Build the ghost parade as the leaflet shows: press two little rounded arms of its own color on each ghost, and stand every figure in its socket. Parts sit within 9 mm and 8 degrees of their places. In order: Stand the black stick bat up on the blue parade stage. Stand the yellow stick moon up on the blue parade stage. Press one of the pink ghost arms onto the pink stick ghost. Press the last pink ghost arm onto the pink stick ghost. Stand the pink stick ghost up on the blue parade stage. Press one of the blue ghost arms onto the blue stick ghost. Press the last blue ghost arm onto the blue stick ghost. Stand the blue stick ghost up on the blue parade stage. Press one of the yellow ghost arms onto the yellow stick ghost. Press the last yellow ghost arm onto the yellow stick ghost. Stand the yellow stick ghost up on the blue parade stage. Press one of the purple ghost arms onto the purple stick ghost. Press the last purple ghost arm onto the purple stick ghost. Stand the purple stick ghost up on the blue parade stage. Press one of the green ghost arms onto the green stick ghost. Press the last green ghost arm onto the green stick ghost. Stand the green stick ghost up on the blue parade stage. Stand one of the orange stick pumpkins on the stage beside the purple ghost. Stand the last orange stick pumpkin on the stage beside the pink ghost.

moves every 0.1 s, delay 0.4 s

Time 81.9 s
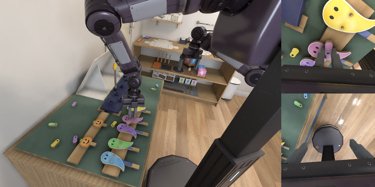C534 R583589457501600500594500533110e650565404 L503639392503599485598500518015e476514360

hold
hold
hold
hold
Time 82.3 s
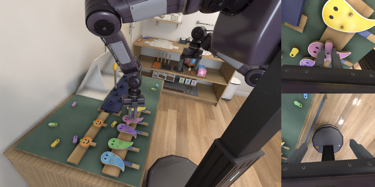C534 R583589457500600500594500533110e650565404 L503639392502599485598500518015e476514360

hold
hold
hold
L502493499
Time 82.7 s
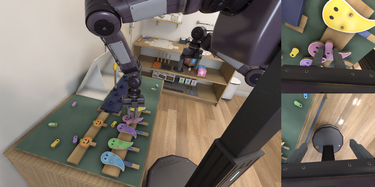C534 R583589457500600500594500533110e650565404 L503639392502599485598500518025e476514360

L502486499500500500533
L501487499500499500500
L500492499500496500500
L499495499500492500500
L498496499500489499500
L498497499500486499500
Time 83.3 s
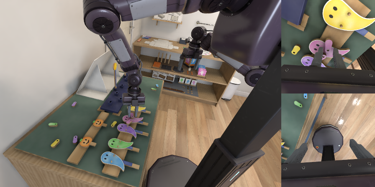C534 R583589457500600500594500533110e650565404 L503636392503599485598500519025e475512359

L497497498499484500500
L496497498499484500500
L496498498500484499500
L497499498500483499500
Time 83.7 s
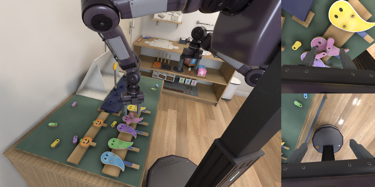C534 R583589457500600500594500533110e650565404 L502634391506599485595499532058e475510357

L497500498500483500500
L496500498499484500500
L496500498499484499500
L496500499500483499500
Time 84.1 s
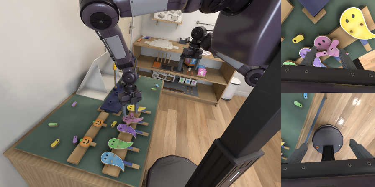C534 R583589457500600500594500533110e650565404 L500633391510599486584499554058e475508355

L496500499500483500500
L497500498500484500500
L497501499500484499500
L497501499499484499500
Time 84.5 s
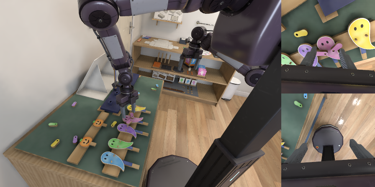C534 R583589457500600500594500533110e650565404 L498633390514598488567499574058e475508353

L496502499499484500500
L497502499500485500500
L498503499500487500500
L499503499500491500500
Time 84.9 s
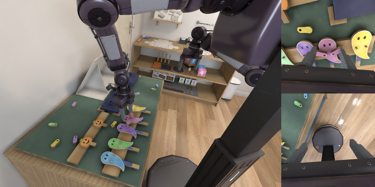C534 R583589457500600500594500533110e650565404 L496634390518598492547499589058e475506351

L500503499500495500500
hold
hold
hold
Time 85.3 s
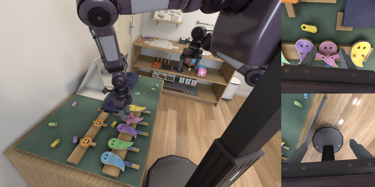C534 R583589457500600500594500533110e650565404 L494636390520598495527500596058e475506350

L502500500
hold
L502502500
L502504500
L502505500
L502505499
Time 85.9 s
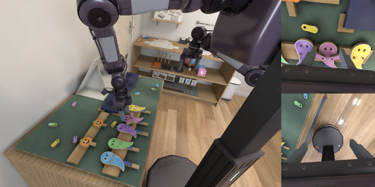C534 R583589457500600500594500533110e650565404 L494636390520598495524500597058e475507351

L502504498
L502504499
L502504499
L503503499
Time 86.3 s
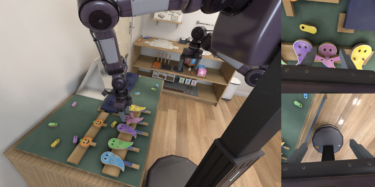C534 R583589457500600500594500533110e650565404 L494638390520598495524500597058e475508351

L502502499
hold
hold
hold
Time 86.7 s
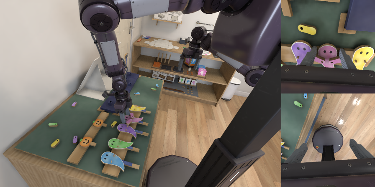C534 R583589457500600500594500533110e650565404 L495640390520598495524500597058e476510352

L501499500500499500460
L501499500500499500460
L501499499500500500460
hold
L501500499500500500460
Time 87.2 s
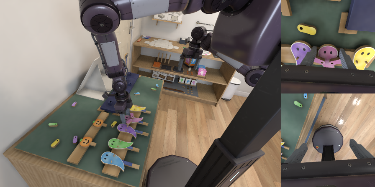C534 R583589457500600500594500533110e650565404 L495641390520598495524500597058e476510352

L501499500500500500490
L501499500500500500490
L501500500501500500490
hold
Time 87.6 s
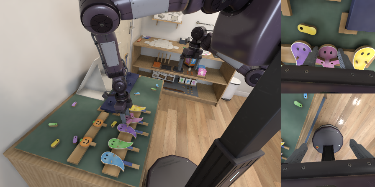C534 R583589457500600500594500533110e650565404 L495641390520598495523500597050e476510352

hold
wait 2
L501498499
L501496499
L501494500
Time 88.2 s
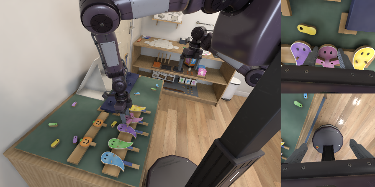C534 R583589457500600500594500533110e650565404 L495641390520598496523499597050e476510352

L502492500
L502491500
L501490500
L500492499
L501494499
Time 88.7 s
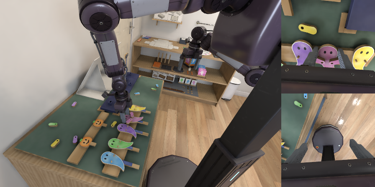C534 R583589457500600500594500533110e650565404 L495640390520598496523499597050e475509352

hold
hold
hold
hold
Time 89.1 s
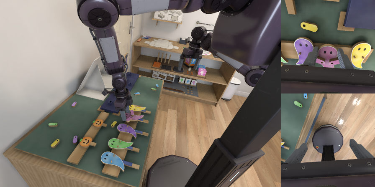C534 R583589457500600500594500533110e650565404 L495636390520598496524499597050e475507350

L500495500500500501500
L497490502500500503500
L493485505501500507500
L489481507502500511500
L485479508503500513500
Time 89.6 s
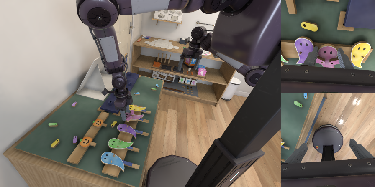C534 R583589457500600500594500533110e650565404 L495636390520598496524499597050e475506350

L484478509503500515500
L485478510503500516500
L486479510503500516500
L487480510503500515500
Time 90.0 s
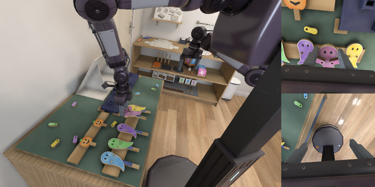C534 R583589457500600500594500533110e650565404 L491629392508600498523500597050e475502348

L488481510503500515500
L489482509503500516500
L489482509503500516500
L490483509503500516500
